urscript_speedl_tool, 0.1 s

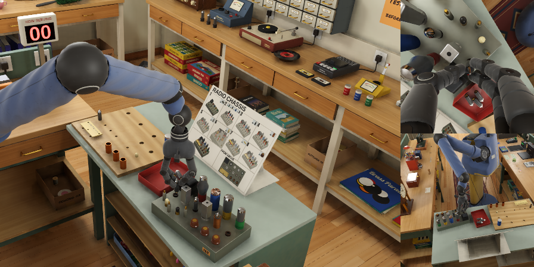R -15 1006 1275, 1 100 -5, -99 2 11, 5, tips 0 -14 176, 15 14 178, -15 14 178. Base. Camera 1127, 3 53 85, 100 -6 0

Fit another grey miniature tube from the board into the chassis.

speedl(in_tool([-0.005, 0.001, 0.005, -0.09, -0.06, -0.09]), a=5)
rq_move(255)
set_thumb([0.000, 0.000, 0.000])
set_index([0.000, 0.000, 0.000])
set_middle([0.000, 0.000, 0.000])
set_base([0.000, 0.000, 0.00])
